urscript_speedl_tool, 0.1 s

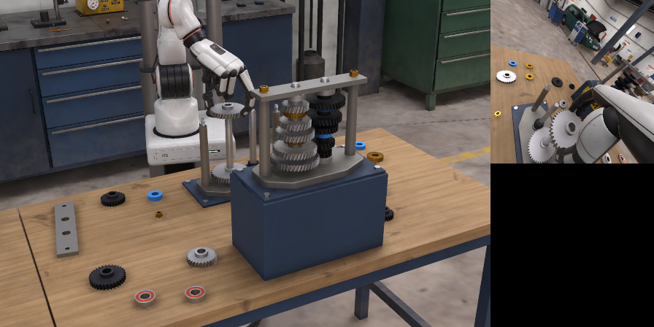R -64 622 1703, 0 100 0, 91 0 -42, 87, tips 21 13 177, 34 121 178, 9 122 178, -15 61 79, -32 60 72. Base. Camera 1676, -1 43 91, 100 2 0

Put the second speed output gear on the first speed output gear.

speedl(in_tool([0.002, -0.002, 0.016, 0.00, 0.00, 0.00]), a=5)
rq_move(119)
set_thumb([0.000, 0.000, 0.000])
set_index([0.000, 0.000, 0.000])
set_middle([0.000, 0.000, 0.000])
set_ring([0.000, 0.000, 0.000])
set_little([0.000, 0.000, 0.000])
set_base([0.000, 0.000, 0.00])
